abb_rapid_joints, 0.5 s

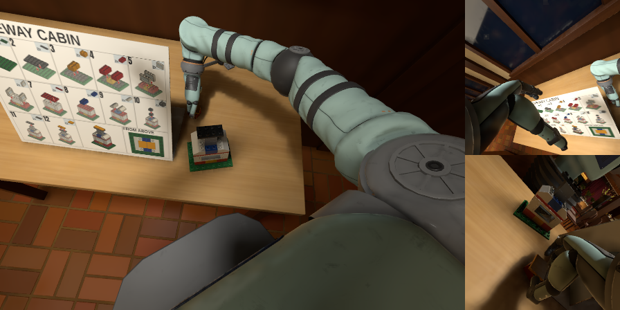R joints 72 36 -62 50 143 -115 -81, 540 -180 727, 1 0 -100, -79 61 -1, 29, tips 13 11 91, 13 67 91, 5 37 62. L joints 151 49 -94 100 132 -96 109, 468 3 1178, 0 0 -100, -100 0 0, 81, tips 13 10 103, 18 -89 104, 3 -90 105. Torso joints 175. Base. Head -30 55. Camera 163 -37 1267, 31 -29 -91, -49 -87 11
T_ROB_R: MoveAbsJ [72.2,35.9,-61.5,49.9,143.2,-114.8,-80.6], vmax, fine, tool0;
T_ROB_R: g_MoveTo 28.9;
T_ROB_R: Set_thumb [12.5,10.6,91.0];
T_ROB_R: Set_index [13.1,67.5,91.1];
T_ROB_R: Set_middle [5.0,36.8,62.4];
T_ROB_L: MoveAbsJ [150.8,49.3,-94.0,99.5,131.8,-95.6,108.9], vmax, fine, tool0;
T_ROB_L: g_MoveTo 80.6;
T_ROB_L: Set_thumb [12.7,10.3,103.3];
T_ROB_L: Set_index [17.8,-89.0,104.3];
T_ROB_L: Set_middle [3.4,-89.5,105.2];
Set_torso [174.9];
Set_base [0.0,0.0,0.0];
Set_head [-30.0,55.0];

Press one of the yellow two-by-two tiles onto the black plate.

T_ROB_R: MoveAbsJ [73.0,39.0,-61.1,54.9,145.5,-115.4,-76.1], vmax, fine, tool0;
T_ROB_R: Set_thumb [12.5,10.5,91.1];
T_ROB_R: Set_middle [5.1,36.9,62.5];
Set_base [0.0,-0.1,0.0];
Set_head [-29.9,54.9];
